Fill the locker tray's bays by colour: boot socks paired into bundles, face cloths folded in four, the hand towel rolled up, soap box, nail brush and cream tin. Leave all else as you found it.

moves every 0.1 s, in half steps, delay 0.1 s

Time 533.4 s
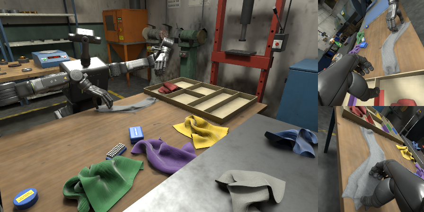C525 R421616501508600501599491508060t516509625i521584625m504584625r487585622l473587610e331576449 L504584550501598481541517590046t514484624i521423625m504423625r488422622l472420609e491579641

R491502504e499492503
R496506501 L498498501
R498508501
R498508501
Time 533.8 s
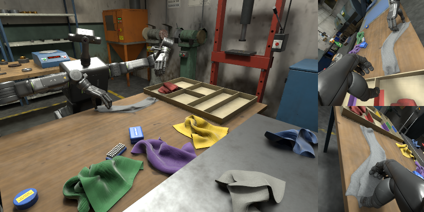C525 R420617501508600501600492506064t515507625i521586625m504586625r487587622l472589609e330575449 L504584551501598481541517590046t514484624i521423625m504423625r488422622l472420609e491580641

hold
Rt500501500
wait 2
R497506499
Rt500503500i500497500m500497500r500497500l500499500
R500506500i500498500m500499500r500494500l500494500
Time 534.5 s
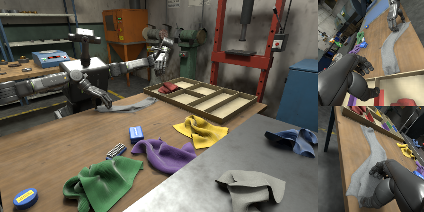C525 R420617502507600501600493506064t515507624i521586625m504586625r487587622l472589609e331575449 L504584551501598481541517590046t514484624i521423625m504423625r488422622l472420609e491580641

R503506501499500496500t500511500i500494500m500497500r500494500l500494500
R504506499t500506500i500496500m500496500r500497500l500498499
R506506501500500493500t500508500i500495500m500495500r500495500l500497500
R506508501i500495500m500495500r500495500l500496500
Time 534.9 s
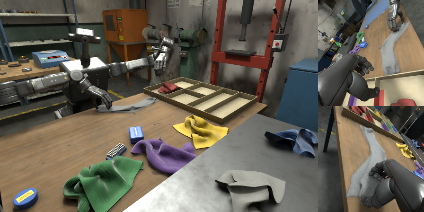C525 R421617502508600501600492506056t515510624i521581625m504582625r487581622l473583609e331575449 L504584551501598481541517590046t514484624i521423625m504423625r488422622l472420609e491580641

R506508501501498494500t500508500i500495500m500493500r500495500l500495500
R506508501501498494500t501513500i500495500m500495500r500495500l500496500
R506508501500500493500i500495500m500495500r500495500l500496500
R504508499500500493500t501512500i500495500m500495500r500495500l500495500
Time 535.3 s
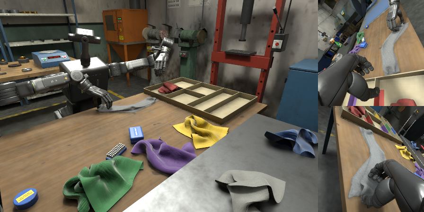C525 R422617502511599501599489506045t514515624i521575625m504575625r487575622l472578609e332575449 L504584551501598481541517590046t514484624i521423625m504423625r488422622l472420609e491580641

R503508501501500490500t501511500i500495500m500493500r500495500l500493500
R503508501501500490500t501510500i500495500m500495500r500495500l500495500
R503508501502500492500t501510500i500495500m500495500r500495500l500495500
R504508499502500492500t501502500i500495500m500495500r500495500l500495500
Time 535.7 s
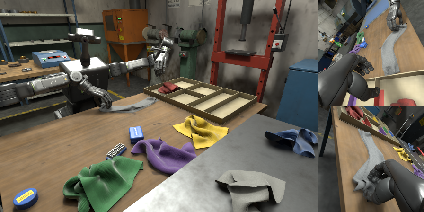C525 R424617502516599501599484506026t514527624i521569625m504568625r487568622l472571609e331577449 L504584551501598481541517590046t514484624i521423625m504423625r488422622l472420609e491580641

R504508499502500492500t501503501i500495500m500493500r500495500l500495500
R504508499500500493500i500495500r500495500l500495500
R503508501500500493500i500495500m500495500r500495500l500495500
R503508501500500493500t500502501i500494500m500495500r500495500l500494500
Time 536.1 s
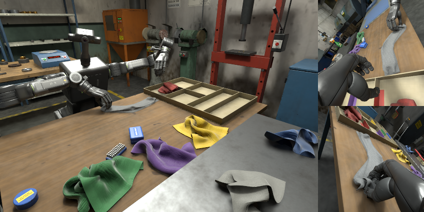C525 R425617502520598502598480506013t515533624i521563626m504562625r487562622l472564609e330578449 L504584551501598481541517590046t514484624i521423625m504423625r488422622l472420609e491580641

R503508501500500493500t500502501i500494500m500495500r500494500l500494500
R503508501t500502501i500494500m500495500r500494500l500494500
R500508500501500497500t500503501i500494500m500494500r500494500l500494500
R500508500t500504500i500493499m500494499r500494500l501494500
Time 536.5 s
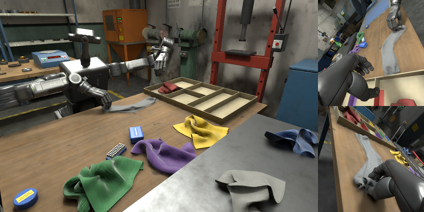C525 R426617502524597502597476506004t515537624i521557626m504556626r487555622l472557609e329580449 L504584551501598481541517590046t514484624i521423625m504423625r488422622l472420609e491580641

Rt500503500i500492499m500493499r500494500l501494500
Rt500500499i499491498m500492499r500494500l501495500
Rt501505499i499495499m501497499
Rt502517495i498489496m501494497 L497498499
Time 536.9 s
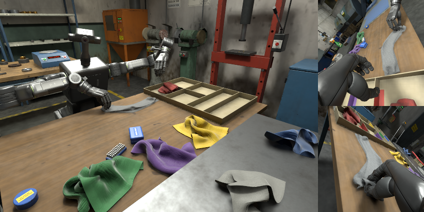C525 R426616502525597502597475506002t515537625i522554627m503554627r487549622l473551610e329580449 L504584551501598481541517590046t514484624i521423625m504423625r488422622l472420609e491580641

Rt503529489i498484493m501492495
Rt504535484i498479491m501489494
hold
hold
R507498500501500504500m501487493
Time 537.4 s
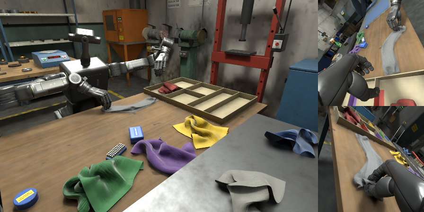C525 R426617502525597502597475506001t515539625i521555627m504555627r487547622l473549610e329580449 L504584551501598481541517590046t514484624i521423625m504423625r488422622l472420609e491580641

R514488500500500507500
R519478500499498510500
R517472501499498510500
R517472501498498508500
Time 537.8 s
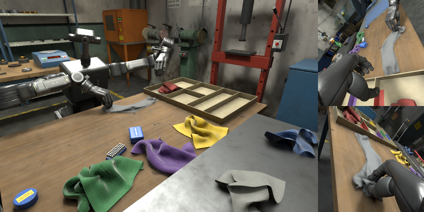C525 R428615502520598502598480507001t515539625i522554627m505555627r487547622l473549610e333577449 L505584550501598481541517590046t514484624i521423625m504423625r488422622l472420609e491580641

R517476501498498508500
R519480500499498510500
R522484497499496510500
R525484498498496508500e531482504
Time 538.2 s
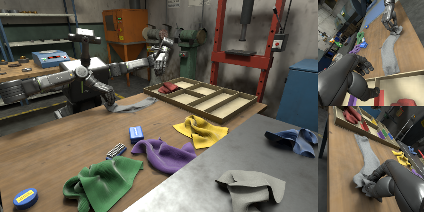C525 R432610502513599502599487508001t515539625i522554627m505555627r487547622l473549610e340573449 L504584551501598481541517590046t514484624i521423625m504423625r488422622l472420609e490579641

R526486500498496508500e533480507 Le502494499
R526488500498496508500
R526488500499494510500
R525490498499494510500
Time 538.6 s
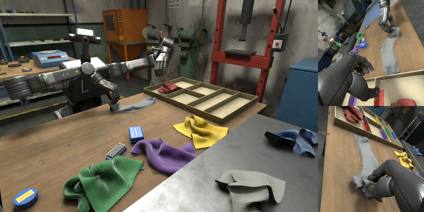C525 R438607502506600501599494512001t515539625i522554627m505555627r487547622l473549610e347569451 L504584550501598481541517590046t514484624i521423625m504423625r488422622l472420609e490579641

R527492497499496510500
R528496499499494510500
R528498499499492513500
R529502498497490514500
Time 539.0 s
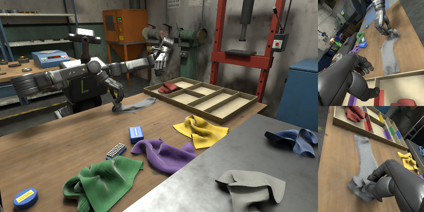C525 R444606501498600501599502516001t515539625i522554627m505555627r487547622l473549610e355567453 L504584551501598481541517590046t514484624i521423625m504423625r488422622l472420609e490579641

R532504498495490515500
R531506499495490515500
R528506499497492514500
R526510500497492514500
